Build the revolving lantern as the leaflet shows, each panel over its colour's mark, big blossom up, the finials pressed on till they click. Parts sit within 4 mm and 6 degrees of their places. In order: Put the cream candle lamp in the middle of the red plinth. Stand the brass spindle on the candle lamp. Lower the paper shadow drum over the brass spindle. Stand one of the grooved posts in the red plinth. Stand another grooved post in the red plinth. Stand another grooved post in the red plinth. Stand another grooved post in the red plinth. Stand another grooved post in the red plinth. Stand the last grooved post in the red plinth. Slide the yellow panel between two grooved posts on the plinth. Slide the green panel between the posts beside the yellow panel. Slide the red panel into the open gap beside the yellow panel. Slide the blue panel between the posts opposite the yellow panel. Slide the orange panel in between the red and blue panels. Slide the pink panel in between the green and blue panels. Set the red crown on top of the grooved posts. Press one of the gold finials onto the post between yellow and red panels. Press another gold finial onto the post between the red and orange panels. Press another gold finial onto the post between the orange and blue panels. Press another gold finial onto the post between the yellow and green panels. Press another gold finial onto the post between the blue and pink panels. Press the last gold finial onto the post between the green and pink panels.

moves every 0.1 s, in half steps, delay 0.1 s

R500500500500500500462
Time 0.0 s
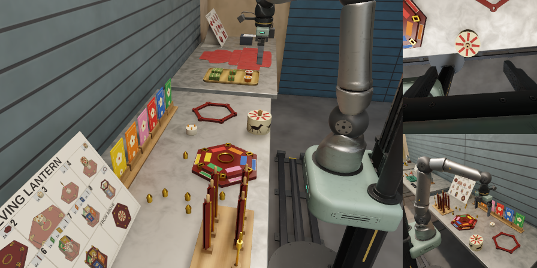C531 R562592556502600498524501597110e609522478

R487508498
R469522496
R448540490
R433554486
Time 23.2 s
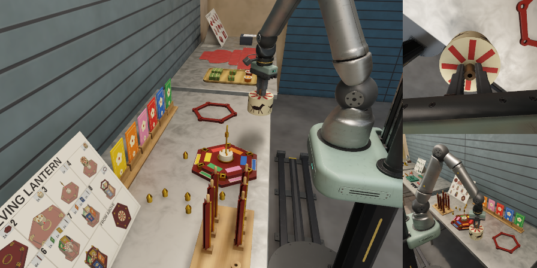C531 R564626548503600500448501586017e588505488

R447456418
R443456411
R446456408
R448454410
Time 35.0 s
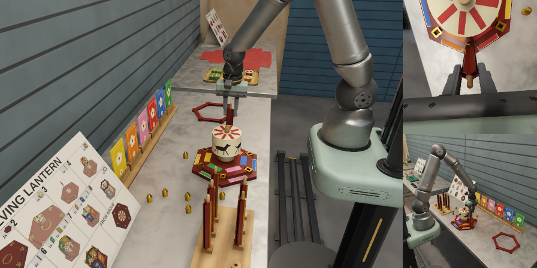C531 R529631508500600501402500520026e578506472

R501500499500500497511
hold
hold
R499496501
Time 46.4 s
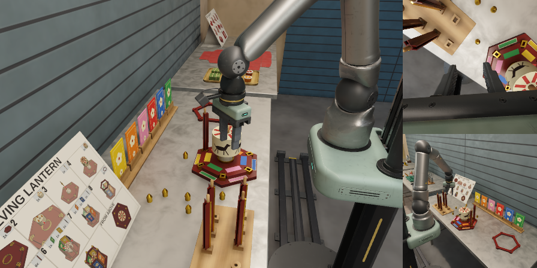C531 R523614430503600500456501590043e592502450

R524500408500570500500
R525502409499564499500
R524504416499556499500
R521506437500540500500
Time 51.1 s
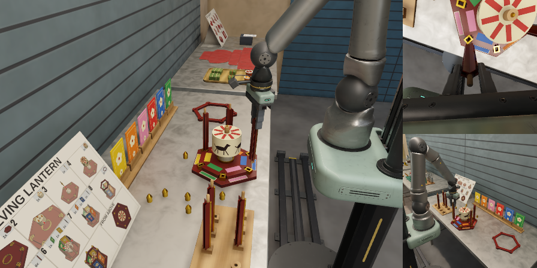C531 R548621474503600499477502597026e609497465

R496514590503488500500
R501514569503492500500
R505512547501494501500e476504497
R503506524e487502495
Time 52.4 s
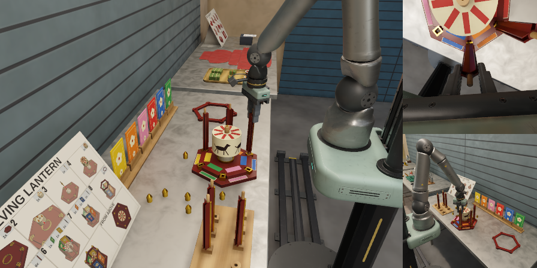C531 R549628493503600500468501595026e598499465

R500514500
R500504500
hold
hold
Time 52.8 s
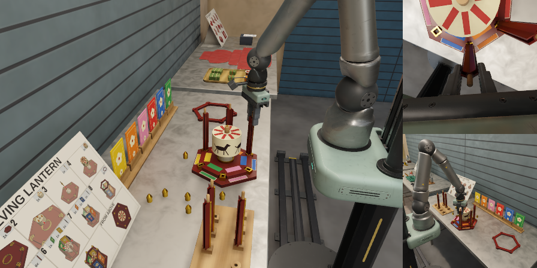C531 R549631493502600500468501595026e594500465

R500502500500500500515
R500502500500500500511
R500502500
hold
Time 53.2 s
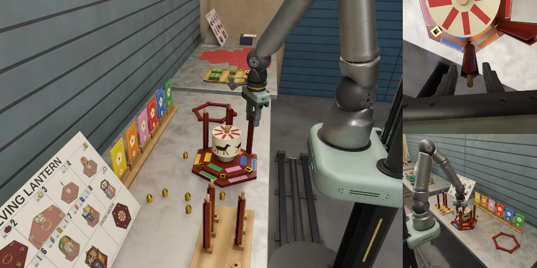C531 R549631493503600500468501595037e594500465

R500488500
R500468500
R500448500
R501438499
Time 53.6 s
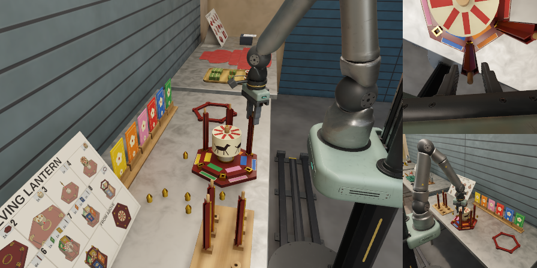C531 R549628493502600500468501595037e598499466

R495444483500502500506
R484464453499506499500
R468478423499510499500
R462484405501514499500
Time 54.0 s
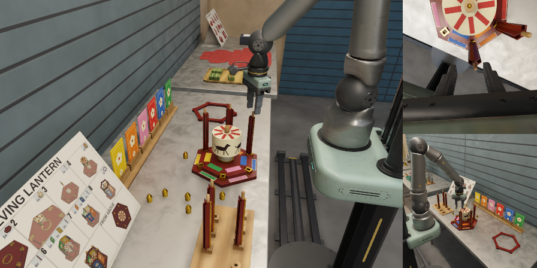C531 R547616489502600500470501595043e610497468

R460490396500518500500
R454496390499520501500
R451498387499520501500
R453496386499520499500
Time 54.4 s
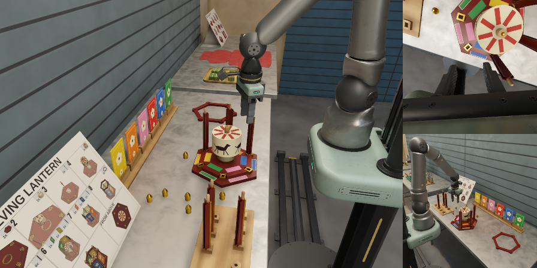C531 R538614466502600500483500598043e607497463

R453496389499522499500
R451498396499522501500
R454498396499520501500e461518446
R455500395499520501500e462522440
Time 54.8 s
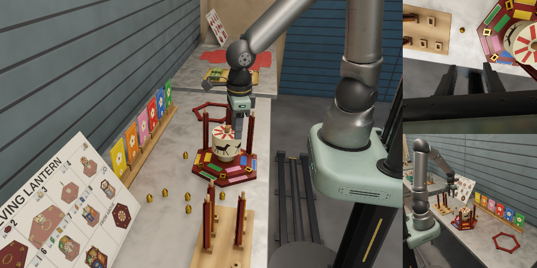C531 R528613442503600500499500600043e597500454

R456504392499520501500
R458506392499520501500
R460506396500518500500
R463508403500514500500
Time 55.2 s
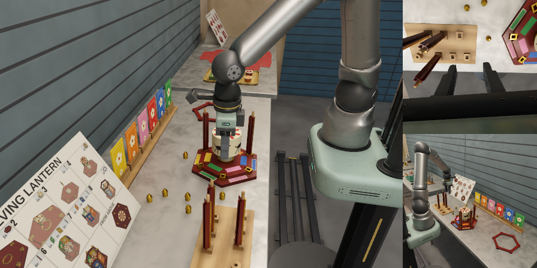C531 R518614419502600499514501599043e589505441

R468510421499510501500
R476510446499506501500
R486506470
R495502488
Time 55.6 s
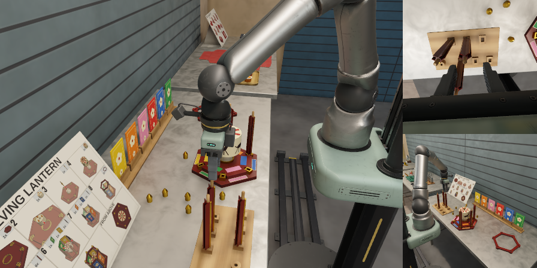C531 R511616401502600499522500597043e582512430

hold
hold
hold
R500522500499502499500
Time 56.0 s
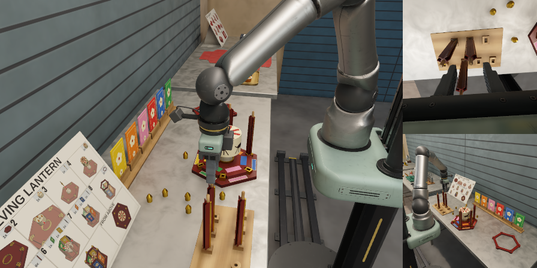C531 R511616400502600499523501597043e582512430

R501544501
R499554501
R500554500
R499544501
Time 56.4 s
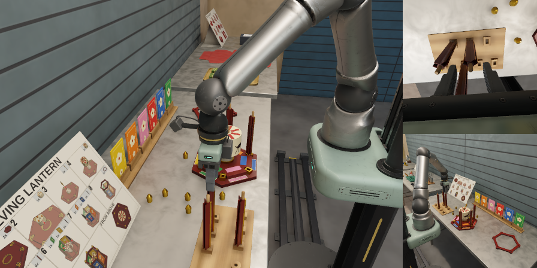C531 R511624400503600498523501597043e579515428

R500532503
R500516503
hold
hold
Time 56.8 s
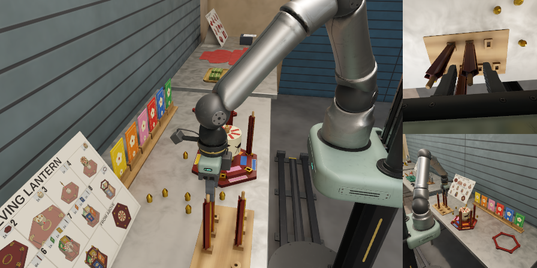C531 R510631400503600498523501597043e576518426

R501500499499500501460
R501500499499500501460
R500500500500500500473
hold
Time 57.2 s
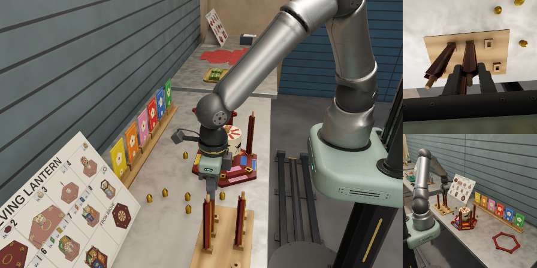C531 R511631400502600497523502597026e576517426

R500498500
R499486501
R499472501e514492501
R497468500
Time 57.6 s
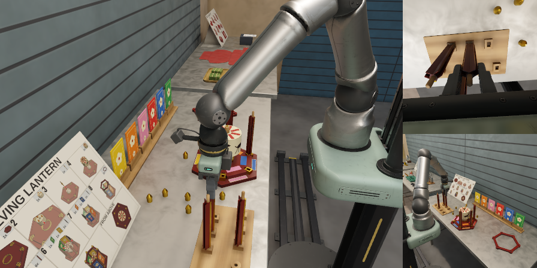C531 R510630400502600498523502597026e576517426

R499470499
R500482500
hold
hold
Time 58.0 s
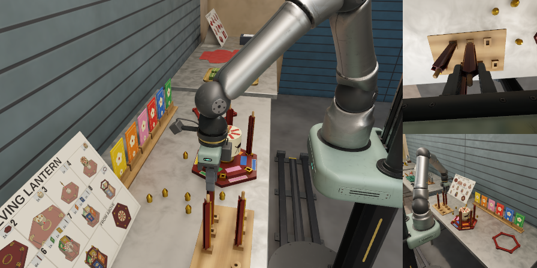C531 R510624400502600498523502597026e579515427

R510496523500504500500
R522492551500508500500
R533488578500512500500
R544488595500516500500
